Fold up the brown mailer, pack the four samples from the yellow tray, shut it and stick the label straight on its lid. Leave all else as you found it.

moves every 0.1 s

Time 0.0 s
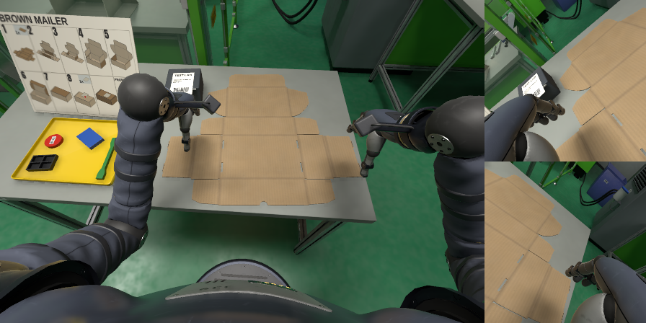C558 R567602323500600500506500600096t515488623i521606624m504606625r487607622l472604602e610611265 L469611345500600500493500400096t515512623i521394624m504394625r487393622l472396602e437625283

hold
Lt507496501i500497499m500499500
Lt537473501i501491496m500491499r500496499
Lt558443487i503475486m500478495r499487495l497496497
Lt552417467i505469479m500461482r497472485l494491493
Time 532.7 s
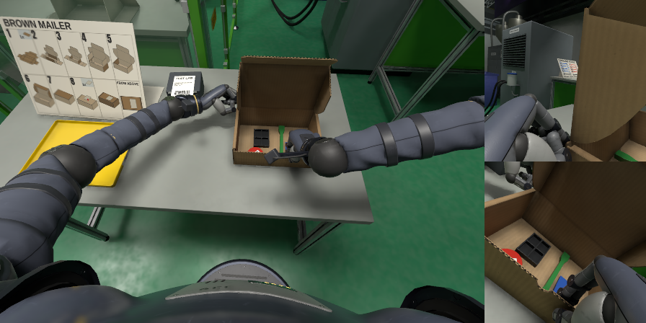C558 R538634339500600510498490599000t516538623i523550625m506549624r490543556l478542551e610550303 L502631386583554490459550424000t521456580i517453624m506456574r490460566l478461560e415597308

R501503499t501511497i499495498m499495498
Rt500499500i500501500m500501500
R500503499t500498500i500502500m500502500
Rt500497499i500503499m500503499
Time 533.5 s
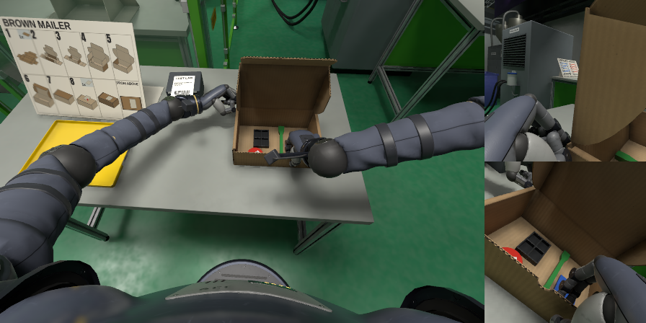C558 R538634338500600509498491600018t515529624i524562625m506562624r490541559l478540554e610551302 L502632386583554490459549423000t521456580i517453624m506456574r490460566l478461560e415597307

Rt500501500m500502501r500499505
Rt500497500i500505500m500505500r500500503l500500503
R500499500t500493500i500508500m500508500r500500502l500500502
R500496500m500507500r500500502l500500502
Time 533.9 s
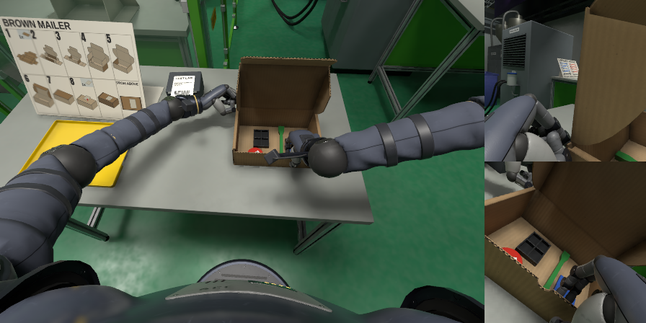C558 R538634338500600509498491600027t515526624i524568625m506568625r490541564l478540558e610550302 L502632386583554490459549423000t521456580i517452625m506456574r490460566l478461560e415597307

R500489500
R500481500t500496500i500504500m500504500r500500502
R499468500t500496500m500504500e503477495
R497458499499501500500t500496500i500504500m500505500
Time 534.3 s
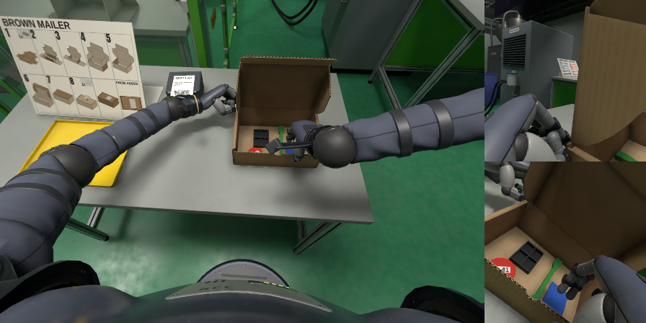C558 R537623338500600509498491600037t515521624i524573625m506573625r490540566l479539559e611544301 L502631386583554490459549423000t521456580i517452625m506456574r490460566l478461560e415596307

R492453499498502500500t500495500i500504500m500505500
R489454499497502500500t500496500i500504500e493467498
R486455501496502500500t500495500i500505500m500505500
R485455504497502499500t500496500
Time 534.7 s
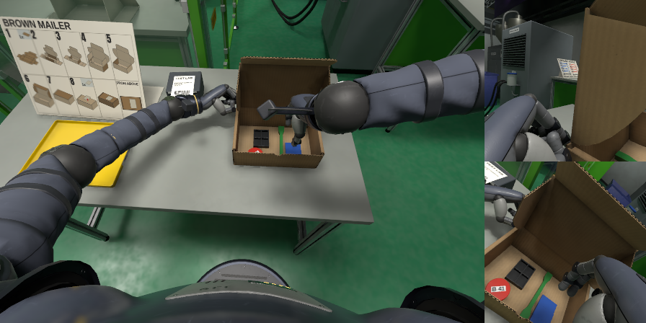C558 R533605338500600505501495600046t515517624i524577625m506578625r490540566l479539559e609531299 L502631386583554490459550424000t521456580i517452625m506456574r490460566l478461560e415597307

R485455506497501500500t500495500i500504500m500504500
R486454509498501500500i500503500m500503500e489473497
R487455513498501500500t500496500i500504500m500503500
R487457516498501500500t500497500m500503500
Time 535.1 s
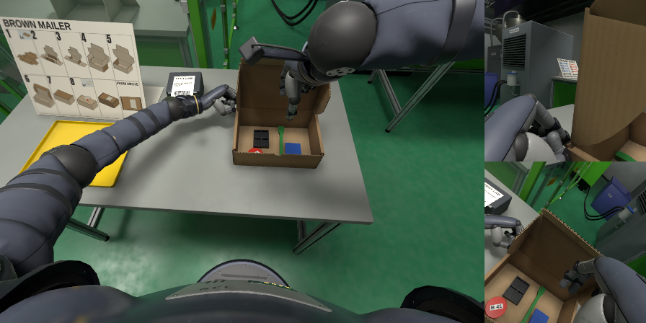C558 R526583343500600501503499600056t515511624i524582625m507582625r490540566l479539559e604520299 L502632386583554490459550424000t521456580i517452625m506456574r490460566l478461560e415597307

R486460520498501500500t500496500i500504500m500504500
R484465526498501500500e480485504
R483473533t500496500i500504500m500504500
R482482539
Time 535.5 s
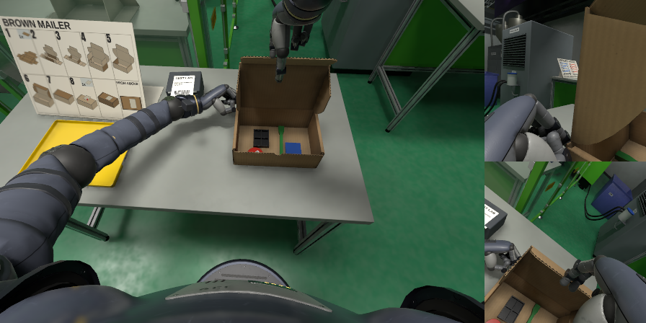C558 R519569355500600499504501600064t515507624i524586625m507587625r490540566l479539559e596514301 L502631386583554490459550423000t521456580i517452625m506456574r490460566l478461560e415597307

R485489543500501500500t500496500i500504500m500503500
R489495545e474504515
R492500546
R493504545
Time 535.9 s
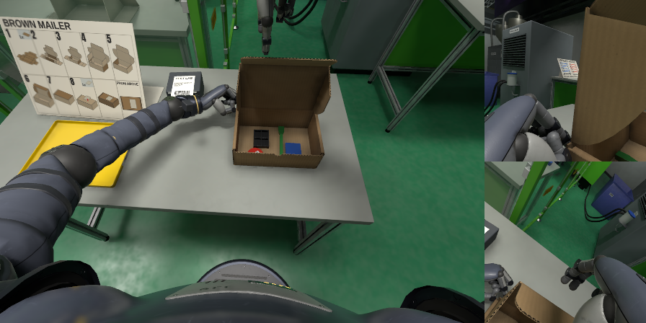C558 R514567375500600498505502600069t515504624i524589625m507589625r490540566l479539559e584516308 L502632386583554490459550423000t521456580i517452625m506456574r490460566l478461560e415597307

R495507537
R497507526
R499505514
hold
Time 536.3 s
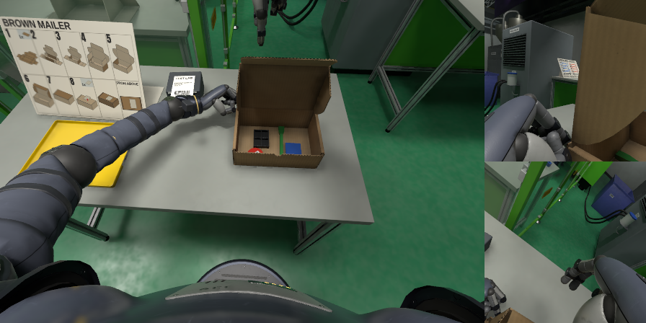C558 R513569385500600498505502600070t515504624i524590625m507589625r490540566l479539559e577521312 L502632386583554490459549423000t521456580i517452625m506456574r490460566l478461560e415597307

hold
hold
hold
Rt500498501i500502501m500502501r500499501
Rt500493501i499508501m499506501r500498514l501498506
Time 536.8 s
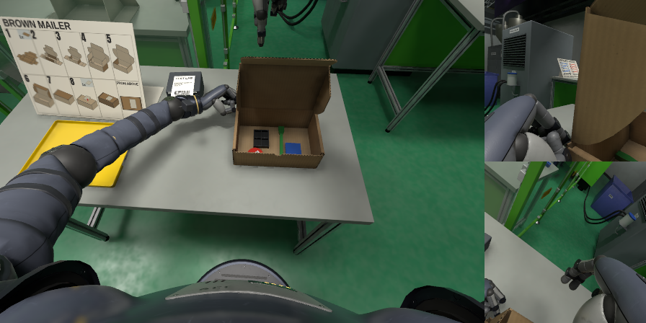C558 R513569385500600499505501600072t514503624i524591626m507590625r490540567l479539559e577521312 L502632386583554490459549423000t521456580i517452625m506456574r490460566l478461560e415597307

Rt501488500i498510501m498512501r499507537l501500527
Rt501486499i497513499m498514500r497544554l497524546
Rm498512499r497562543l492560539
Rr499554519l492560519
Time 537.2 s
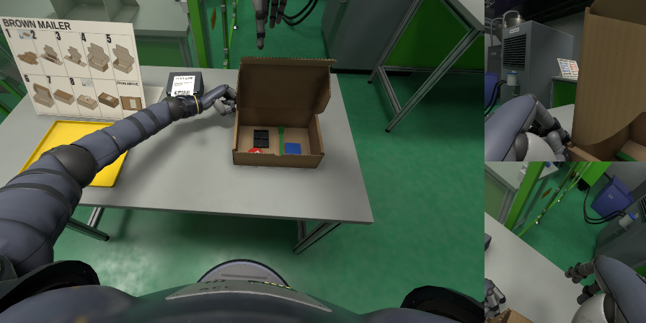C558 R513569385500600499505501600096t515490623i521603625m505604626r488574622l476560606e577521312 L502632386583554490459550423000t521456580i517452625m506456574r490460566l478461560e415597307

Rl495543497
Rr500514497l500516494
Rl500507496
hold
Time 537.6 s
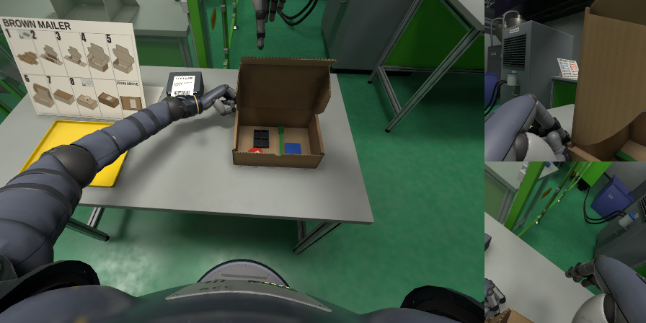C558 R513569385500600499505501600096t516488623i521604625m504606625r487606622l472602603e577521312 L502632386583554490459550423000t521456580i517452625m506456574r490460566l478461560e415597307

hold
hold
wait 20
R499506502501501500500t499506501i500498500m500497500r500497500l500497502
R498512503t499513501i500491500m500490500r500490500l500493504e498502501
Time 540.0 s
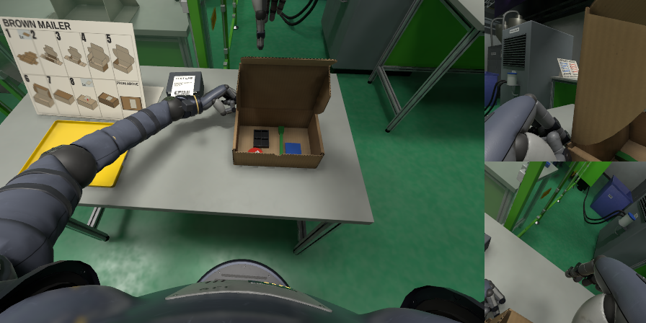C558 R513570385500600499506501600096t515489623i521603625m504606625r487606621l472601604e577521312 L502632386583554490459550423000t521456580i517452625m506456574r490460566l478461560e415597307

R498514498t500515501i500489500m500487500r500487500l500491504
R499510492t500508500m500487500r500488500l500496502
R501507491t500505500m500495500r500494500l500497501
R501505493t500503500i500499500m500499500r500495500
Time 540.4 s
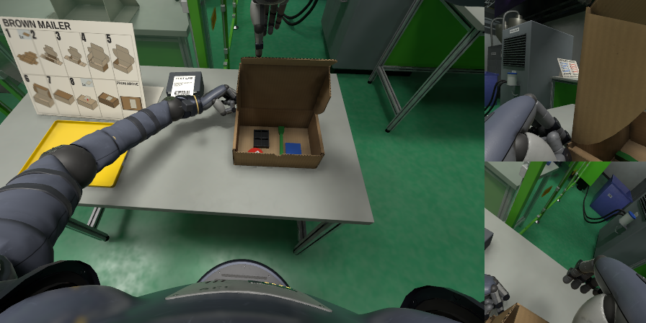C558 R512575383500600500506500600074t515503624i521592625m504592625r488592621l472593608e578522312 L502632386583554490459549423000t521456580i517452625m506456574r490460566l478461560e415597307

R500506488502500500500t500502500i500497500m500498500
R499508481503500500500r500498500
R498510477504500500500
R498512476505500500500
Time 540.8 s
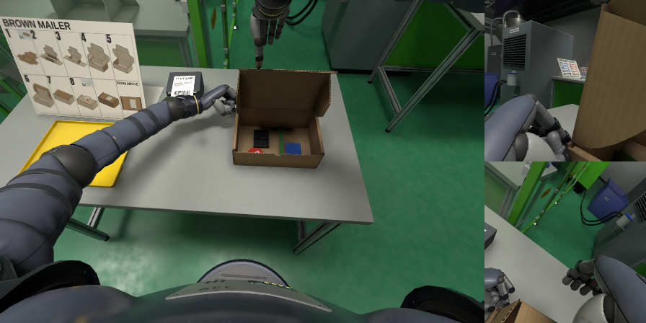C558 R512579376500600504506496600070t515505624i521590625m504590625r488590621l472591608e582521311 L502632386583554490459549423000t521456580i517452625m506456574r490460566l478461560e415597307

R499514478506500500500e507496496
R500515481507500500500t500499501
R499516481508500499500t500498501
R498519480508500499500
